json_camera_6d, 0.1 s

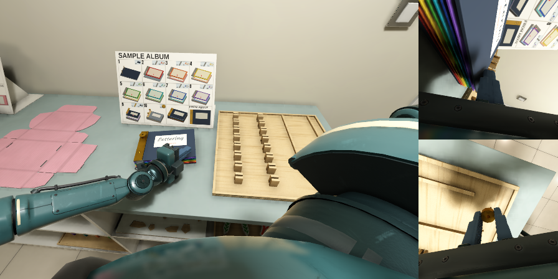R 416 111 483, 0 72 70, 43 63 -65, 22. L -77 37 588, 49 -38 78, 9 -87 -48, 0. Base. Head -36 44. Camera 486, 0 -72 -69
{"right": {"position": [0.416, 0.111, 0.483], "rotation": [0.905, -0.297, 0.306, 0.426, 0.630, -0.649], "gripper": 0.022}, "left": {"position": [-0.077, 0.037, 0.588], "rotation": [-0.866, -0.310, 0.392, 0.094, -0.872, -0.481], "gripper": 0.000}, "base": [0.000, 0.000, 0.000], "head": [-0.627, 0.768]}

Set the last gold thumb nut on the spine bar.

{"right": {"position": [0.417, 0.109, 0.483], "rotation": [0.904, -0.296, 0.307, 0.427, 0.629, -0.650], "gripper": 0.012}, "left": {"position": [-0.078, 0.039, 0.589], "rotation": [-0.867, -0.308, 0.392, 0.095, -0.875, -0.475], "gripper": 0.000}, "base": [0.000, 0.000, 0.000], "head": [-0.626, 0.768]}
